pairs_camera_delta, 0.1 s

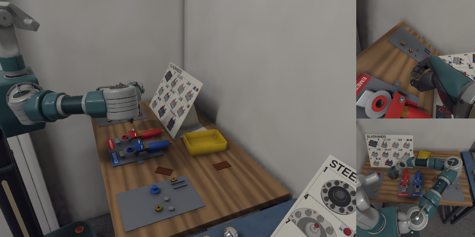R -235 5 1240, 2 89 46, -34 -43 84, 7, tips 15 35 124, 24 58 126, 6 57 126, -10 41 60, -22 40 54. Base. Camera 1530, -1 -89 -46

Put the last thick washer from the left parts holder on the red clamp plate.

position x=+20 y=+19 z=-52 rotation rx=-0.3 ry=-0.2 rz=+0.1 grip=-7 thumb thumb_x=+1 thumb_y=+7 thumb_z=-2 index index_x=-1 index_y=-4 index_z=-1 middle middle_x=+0 middle_y=-3 middle_z=-1 ring ring_x=+0 ring_y=+0 ring_z=+0 little little_x=+0 little_y=+0 little_z=+0 | base forward=+0 left=+0 turn_left=+0.0
